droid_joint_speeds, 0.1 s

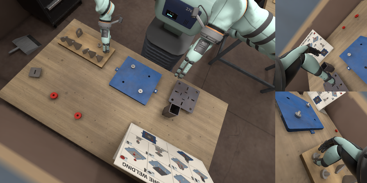R joints 51 100 -53 139 -135 50 -145, 417 -270 49, 0 0 -100, 92 40 0, 29, tips 13 20 104, 18 61 105, 3 63 105. L joints 116 68 -64 121 124 -114 117, 458 121 293, 0 0 -100, -100 0 0, 81, tips 13 10 103, 18 -89 104, 3 -90 105. Torso joints 191. Base. Camera 773 46 690, -32 -5 -95, -49 86 12

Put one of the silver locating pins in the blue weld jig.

[-0.07, -0.10, -0.04, -0.06, -0.15, -0.02, 0.04, 0.54, 0.000, 0.000, 0.000, 0.000, 0.000, 0.000, 0.000, 0.000, 0.000, 0.00, 0.00, 0.00, 0.00, 0.00, 0.00, 0.00, 0.00, 0.000, 0.000, 0.000, 0.000, 0.000, 0.000, 0.000, 0.000, 0.000, 0.000, 0.000, 0.000, 0.00]
